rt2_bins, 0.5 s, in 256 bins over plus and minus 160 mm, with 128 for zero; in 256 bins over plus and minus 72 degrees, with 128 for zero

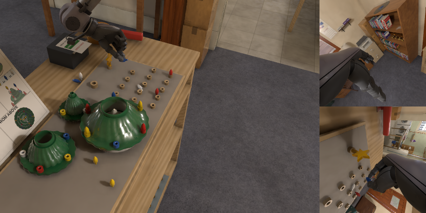R 27 -507 958, 5 85 -53, -95 -12 -28, 1, tips 14 35 124, 21 57 126, 5 44 69, -12 41 60, -27 39 55. L 488 386 1466, 0 0 -100, -100 0 0, 96, tips 15 12 123, 26 -105 124, 5 -106 125, -16 -106 122, -40 -102 103. Base. Camera 702 97 1614, -60 -38 -71, -59 81 7

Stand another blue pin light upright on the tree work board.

0 127 149 145 154 86 157 255 128 128 128 128 128 128 128 128 128 128 128 128 128 128 128 128 128 128 128 128 128 0 128 128 128 128 128 128 128 128 128 128 128 128 128 128 128 128 128 128
